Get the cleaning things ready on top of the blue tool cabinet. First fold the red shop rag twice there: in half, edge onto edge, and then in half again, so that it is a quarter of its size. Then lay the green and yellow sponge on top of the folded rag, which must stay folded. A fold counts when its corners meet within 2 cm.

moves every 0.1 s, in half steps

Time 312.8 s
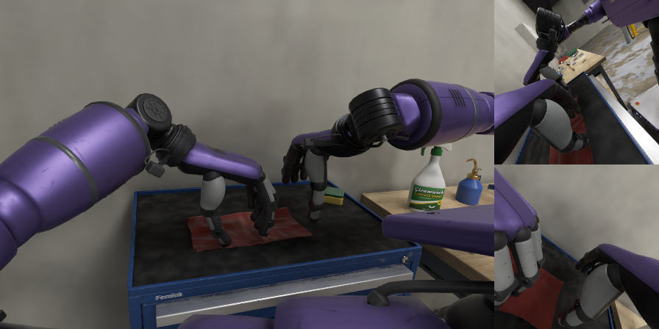C519 R541590450494598521472478594142t526500718i536667720m507669719r478669713l452672685e673526433 L502599412521597507408522468064t525466718i537376720m507375719r478374712l452370691e420562289

R559434510485500495500t500511500i500490500m500488500r500488500l500491504 L504458505501502502500t500498500
R580444515483500495500t500511500i500488500m500488500r500488500 L511468526497500510500t501496499
R590458514483500495500t500512500i500488500m500488500r500488500l500495502e580504522 L518484544492500520500t501496499e525484604
R594472513486500497500t500510500i500489500m500488500r500488500l500492503 L521496563491500522500t501497499
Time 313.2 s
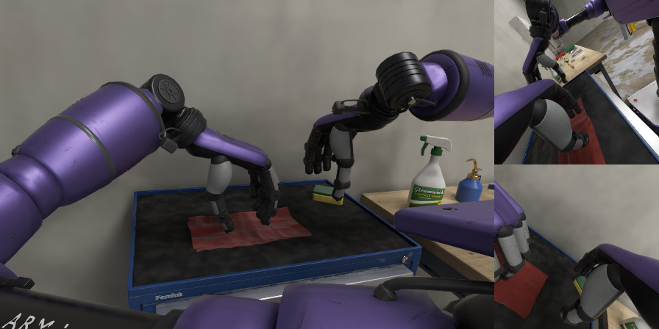C519 R558579453496599511472489595112t526514718i536652719m507652719r478653713l452662689e688521435 L503594418513599503406513468061t526462718i537376720m507375719r478374712l452370691e422559298

R597480514488500496500t500509500i500489500m500488500r500488500l500492503 L520494573495500521500
R598484511489500493500t500498500i501500500m499500500r500495500l500488502 L517496564498498518500
R595486508489500493500t500504500i500497500m500499500r500496500l500488501 L512496549500498513500
R581492507489502493500t500501500i500497500m500496500r500497500l500500499 L508498533502498510500
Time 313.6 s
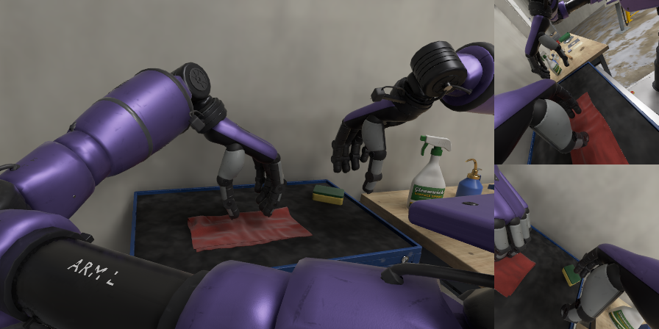C519 R577577454497600505471494596104t526517718i537647720m507648719r478645713l452648692e708521437 L506594430503600499405502467059t526461717i537375720m507375719r478374712l452370691e429556318

R564496506t500503500m500495500l500498499 L504498524
R546498504494500494500t500504500i500495500m500495500r500498500l500497500 L502498512
R532498501t500506500m500499500r500499500l500494500 L501498502504500501500
R516498498t501516498i500493499m500496499
